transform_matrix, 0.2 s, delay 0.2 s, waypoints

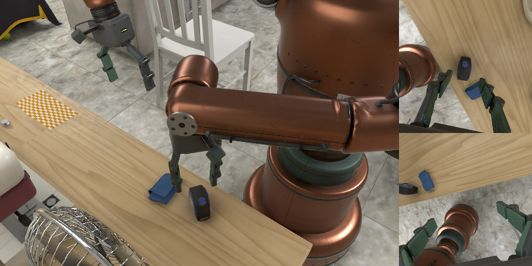R 501 -418 922, 0 24 -97, 0 -97 -24, 138. L 610 -120 856, 1 -1 -100, 76 -65 1, 68. Camera 971 173 1466, -56 -43 -71, -61 80 -1
right matrix: 1.000 -0.004 -0.001 0.501 -0.004 -0.970 0.245 -0.418 -0.002 -0.245 -0.970 0.922; gripper: 0.138
left matrix: 0.648 0.761 0.007 0.610 0.761 -0.648 -0.007 -0.120 -0.001 0.009 -1.000 0.856; gripper: 0.068

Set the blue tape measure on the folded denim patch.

right matrix: 1.000 -0.004 0.000 0.501 -0.004 -0.970 0.244 -0.418 -0.001 -0.244 -0.970 0.922
left matrix: 0.615 0.788 0.007 0.609 0.788 -0.615 -0.001 -0.112 0.004 0.006 -1.000 0.829
